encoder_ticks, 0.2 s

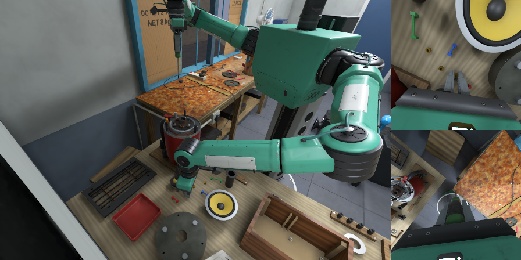R joints 115 57 -88 110 111 -106 -109, 499 -296 402, 0 0 -100, -26 -97 0, 29. L joints 82 29 -105 78 -93 70 6, 665 175 15, 0 0 -100, 70 72 0, 9. Torso joints 605. Base. Camera 837 516 602, -39 -69 -61, -88 46 4
3355,2702,1041,3303,3308,839,805,29,2986,2383,850,2940,988,2846,2119,9,605,0,0,2048

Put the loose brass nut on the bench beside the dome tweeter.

3355,2702,1041,3302,3308,839,805,0,2983,2382,850,2936,987,2843,2064,0,605,0,0,2048
